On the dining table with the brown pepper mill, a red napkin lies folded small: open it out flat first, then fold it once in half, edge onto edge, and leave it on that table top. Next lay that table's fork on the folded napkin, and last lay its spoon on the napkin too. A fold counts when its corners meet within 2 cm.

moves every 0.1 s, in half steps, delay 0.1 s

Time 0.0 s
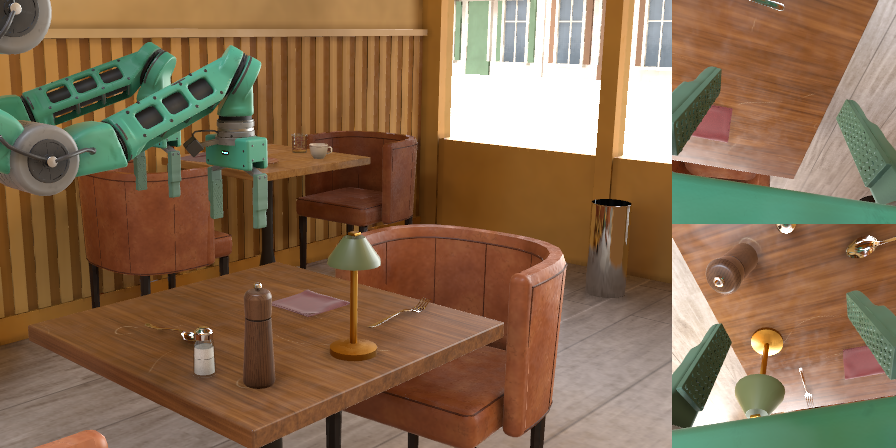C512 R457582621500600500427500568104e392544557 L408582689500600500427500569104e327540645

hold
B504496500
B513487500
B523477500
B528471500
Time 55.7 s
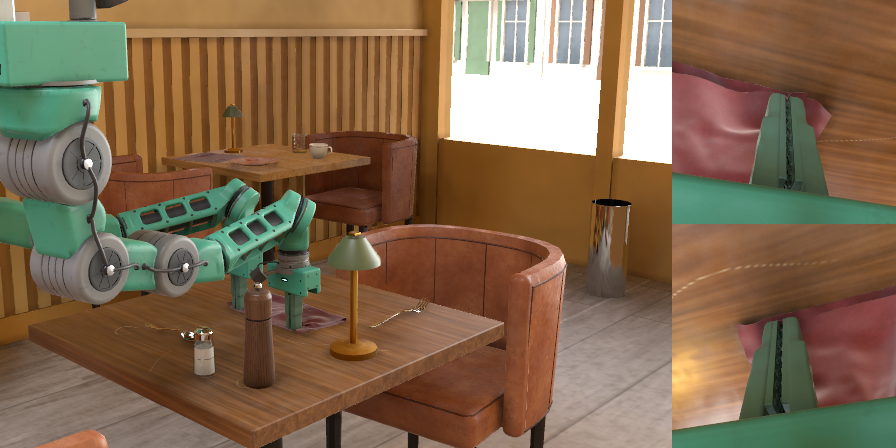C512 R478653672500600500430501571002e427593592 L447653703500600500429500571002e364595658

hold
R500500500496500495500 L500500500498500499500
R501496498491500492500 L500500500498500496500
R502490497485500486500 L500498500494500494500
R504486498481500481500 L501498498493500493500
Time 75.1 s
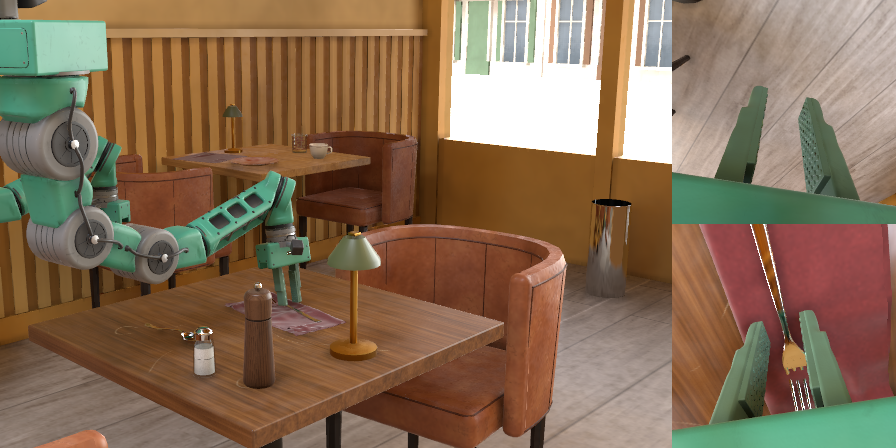C512 R475647699513598485425500434027e412599633 L363637754500600500407500537028e307590680

R456454472502496503500
R434476458505496507500
R417494448505496507500
R411500445505496507500
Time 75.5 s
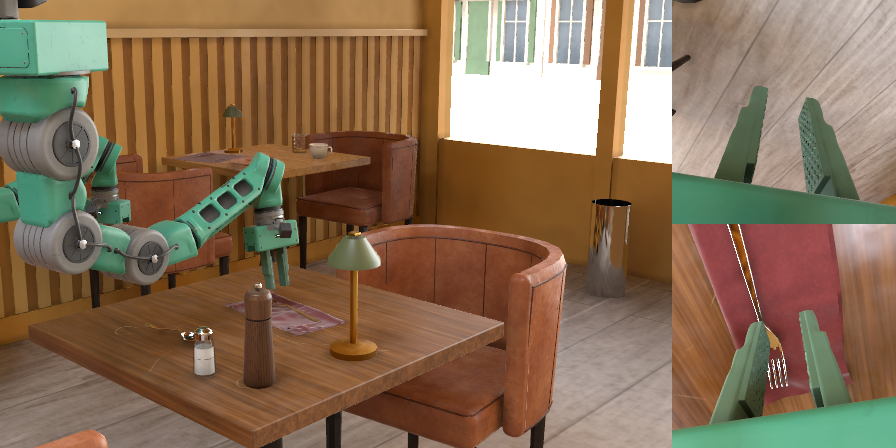C512 R467637694512599488426500432027e407599627 L363637754500600500407500537028e307590680

R409504444506496508500
R411504445506496508503
R409504444506496508500
R407504443506496508500
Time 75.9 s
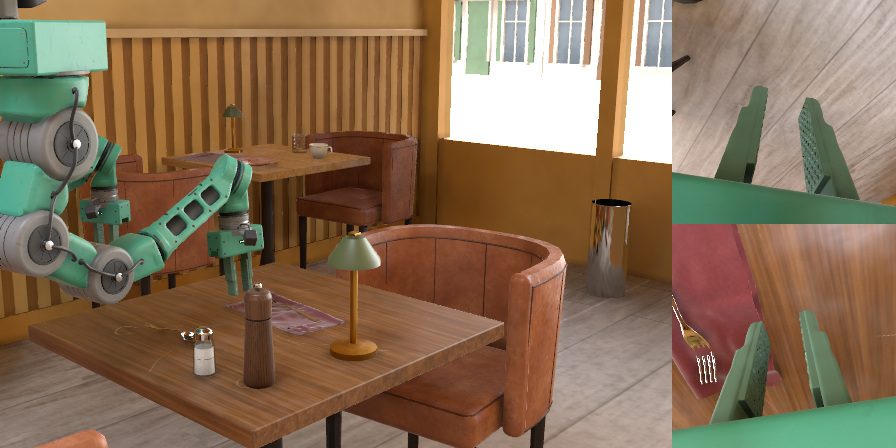C512 R448637682508599493429501430027e394603611 L363637754500600500407500537028e307590680

R407504443504494509500
R411506445504494509500
R417508448505496507500
R426512454505496507500
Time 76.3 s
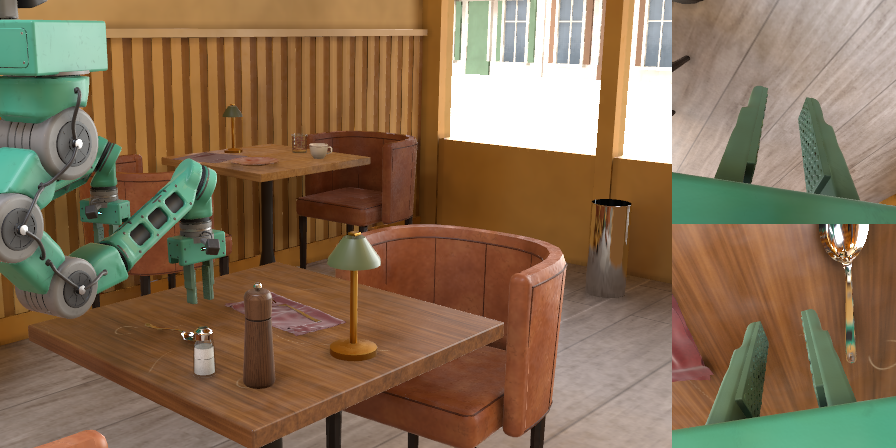C512 R429638670503600497431500427030e383603593 L363637754500600500407500537028e307590680

R448514468
R471514483
R488510494
hold
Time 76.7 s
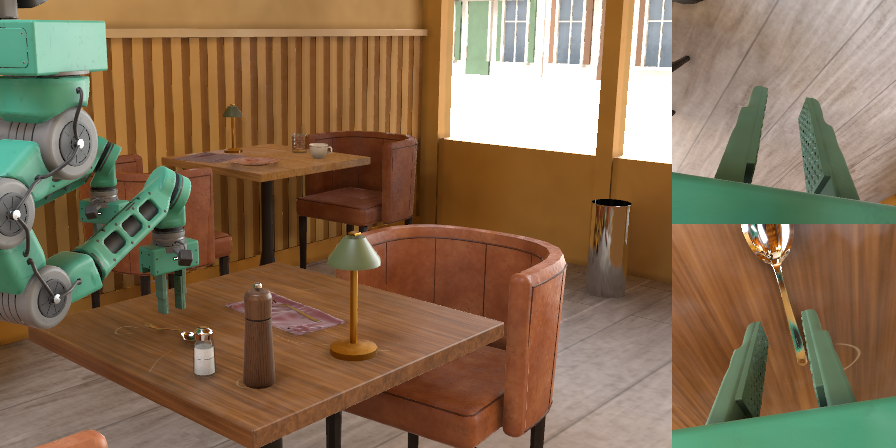C512 R418640663501600500433500426030e378603581 L363637753500600500407500537028e307590680

R499502498501500502500
hold
hold
R500514503
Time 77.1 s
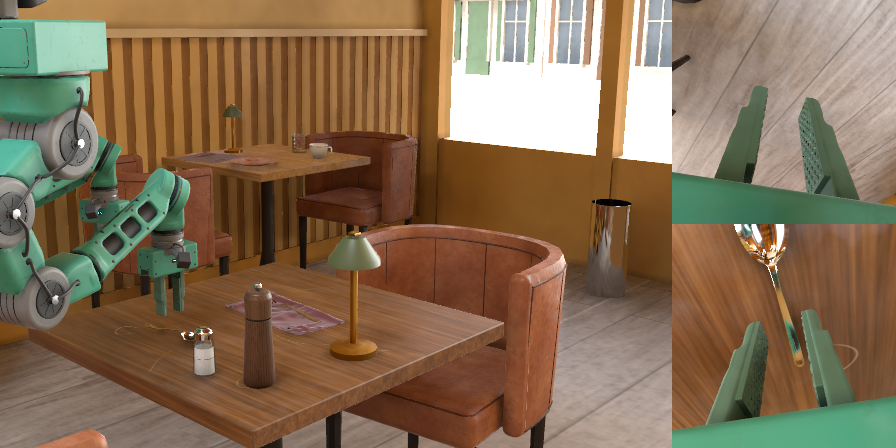C512 R417641663500600500433500426030e377603581 L363637754500600500407500537028e307590680

R498532504
R497546502
R498548501
R498536501
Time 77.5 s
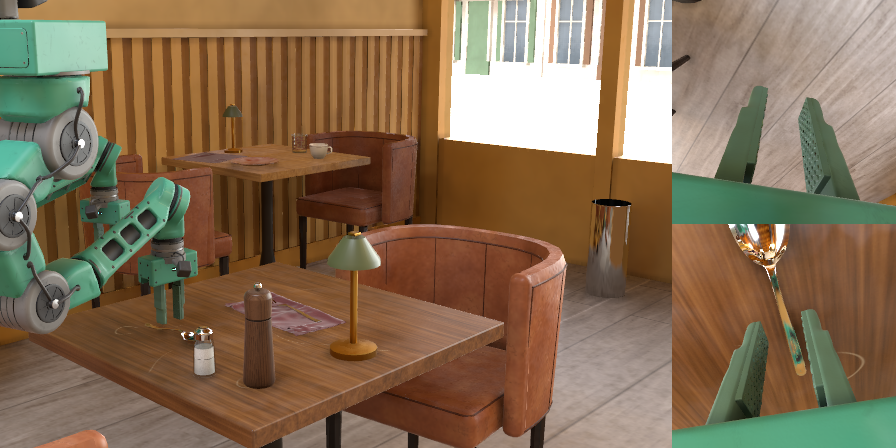C512 R417647663500600500433500426030e377605580 L363637754500600500407500537028e307590680

R501520502500500500488
R501510502
R500506500500500500470
R499504498
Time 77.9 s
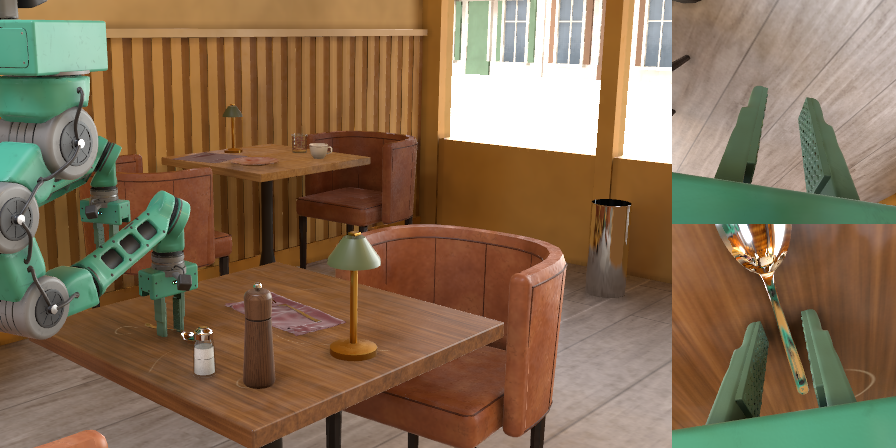C512 R417652663500600500433500426029e377607580 L363637754500600500407500537028e307590680

R500504500
hold
R500502500
hold
